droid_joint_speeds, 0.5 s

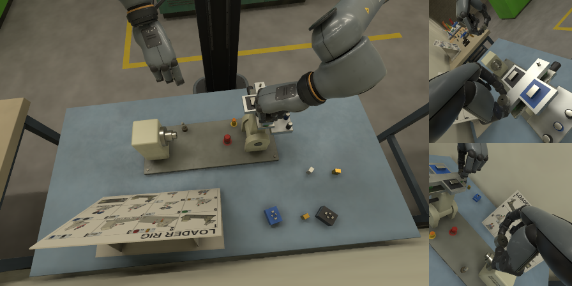R joints -35 138 34 116 -80 32 -142, 496 -171 320, 0 0 -100, 97 26 0, 10, tips 17 28 108, 25 63 109, 6 45 64, -14 43 56. L joints 71 42 -54 75 110 -81 -62, 615 64 278, 1 0 -100, 26 97 0, 9, tips 16 -29 123, 25 -63 125, 6 -45 64, -14 -43 57. Torso joints 689. Base. Camera 881 -76 752, -40 -1 -92, 10 99 -5

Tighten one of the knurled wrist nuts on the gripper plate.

[0.00, 0.00, 0.00, 0.00, 0.00, 0.00, 0.00, 1.00, 0.000, 0.000, 0.000, 0.000, 0.000, 0.000, 0.000, 0.000, 0.000, 0.000, 0.000, 0.000, 0.30, -0.55, -0.02, -0.89, -0.04, -0.83, -1.25, 1.00, 0.000, 0.000, 0.000, 0.000, 0.000, 0.000, 0.000, 0.000, 0.000, 0.000, 0.000, 0.000, 0.000, 0.000, 0.000, 0.000]
